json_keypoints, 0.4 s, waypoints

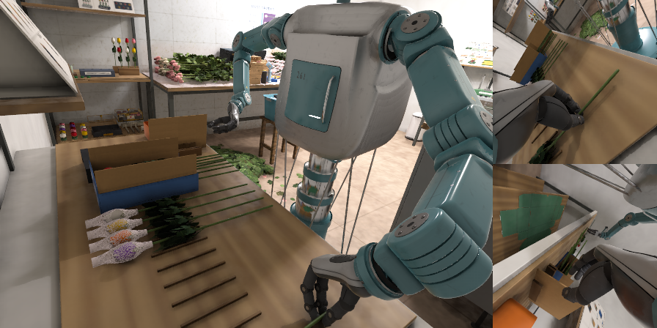R 316 -281 889, 97 0 -26, -2 100 -6, 28, tips 15 26 124, 21 68 126, 4 68 126. L 487 452 828, 14 8 -99, 1 100 9, 0, tips 16 -42 124, 21 -54 125, 4 -54 126. Base. Camera 767 604 1219, -51 -74 -43, -84 54 7
{"right": {"points": [200.0, -280.8, 919.8, 316.4, -304.7, 890.5, 315.6, -257.0, 887.4], "thumb": [14.7, 25.6, 124.2], "index": [21.2, 68.4, 125.7], "middle": [4.1, 68.5, 125.5]}, "left": {"points": [469.6, 441.4, 946.4, 486.7, 461.5, 828.9, 486.6, 441.6, 827.2], "thumb": [15.6, -42.0, 124.5], "index": [21.0, -53.6, 124.9], "middle": [4.3, -54.4, 125.6]}, "base": [0.0, 0.0, 0.000]}

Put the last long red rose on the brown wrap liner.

{"right": {"points": [200.0, -280.8, 919.9, 316.3, -304.8, 890.6, 315.5, -256.8, 887.5], "thumb": [14.9, 25.8, 124.2], "index": [21.2, 68.5, 125.7], "middle": [4.2, 68.0, 125.5]}, "left": {"points": [451.0, 443.6, 984.0, 488.8, 462.6, 871.3, 488.4, 442.6, 869.5], "thumb": [17.4, -60.3, 116.2], "index": [19.9, -42.4, 119.8], "middle": [4.5, -47.0, 122.1]}}
